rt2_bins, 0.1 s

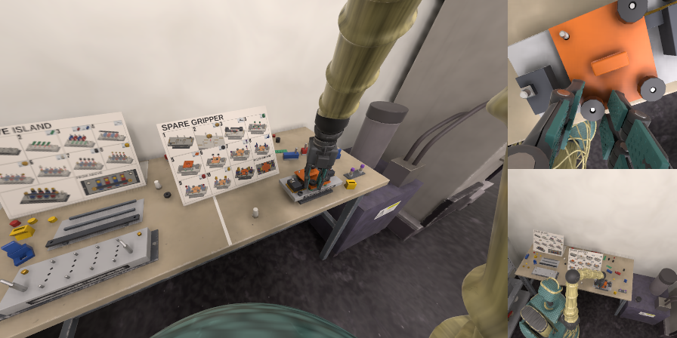R 581 -204 93, 0 0 -100, -21 -98 0, 30. Base. Camera 136 1 502, 78 1 -63, 1 -100 0

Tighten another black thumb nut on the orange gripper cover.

0 128 128 132 128 128 146 186 128 128 128
